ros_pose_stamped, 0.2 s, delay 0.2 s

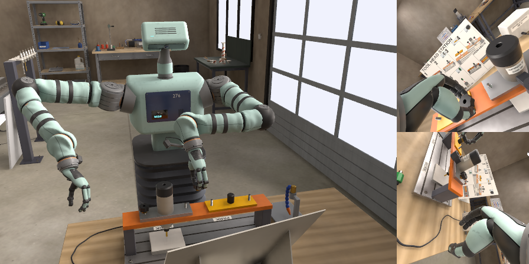R 452 -352 996, 24 -24 -94, 70 71 0, 42, tips 12 12 104, 18 67 106, 4 67 105. L 467 34 1028, -1 1 -100, -97 -26 0, 25, tips 14 -20 104, 17 -58 105, 4 -59 105. Base. Camera 1408 -175 1561, -92 21 -34, 22 97 -1
right_pose: {position: {x: 0.4522, y: -0.3515, z: 0.9964}, orientation: {x: 0.374, y: 0.911, z: -0.066, w: 0.160}}
right_gripper: {position: 0.0419}
right_thumb: {thumb_x: 0.0124, thumb_y: 0.0121, thumb_z: 0.1043}
right_index: {index_x: 0.0175, index_y: 0.0666, index_z: 0.1057}
right_middle: {middle_x: 0.0038, middle_y: 0.0668, middle_z: 0.1055}
left_pose: {position: {x: 0.4668, y: 0.0336, z: 1.0280}, orientation: {x: -0.793, y: 0.610, z: 0.005, w: 0.001}}
left_gripper: {position: 0.0254}
left_thumb: {thumb_x: 0.0139, thumb_y: -0.0205, thumb_z: 0.1044}
left_index: {index_x: 0.0175, index_y: -0.0583, index_z: 0.1052}
left_middle: {middle_x: 0.0037, middle_y: -0.0587, middle_z: 0.1048}
base: {forward: 0.0000, left: 0.0000, turn_left: 0.000}

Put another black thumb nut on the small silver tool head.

right_pose: {position: {x: 0.4522, y: -0.3514, z: 0.9964}, orientation: {x: 0.374, y: 0.911, z: -0.065, w: 0.160}}
right_thumb: {thumb_x: 0.0122, thumb_y: 0.0122, thumb_z: 0.1043}
right_index: {index_x: 0.0180, index_y: 0.0659, index_z: 0.1057}
left_pose: {position: {x: 0.5003, y: -0.0159, z: 1.0117}, orientation: {x: -0.795, y: 0.606, z: 0.000, w: 0.000}}
left_gripper: {position: 0.0106}
left_thumb: {thumb_x: 0.0148, thumb_y: -0.0287, thumb_z: 0.1028}
left_index: {index_x: 0.0175, index_y: -0.0528, index_z: 0.1039}
left_middle: {middle_x: 0.0040, middle_y: -0.0567, middle_z: 0.1043}
base: {forward: 0.0001, left: 0.0000, turn_left: 0.000}
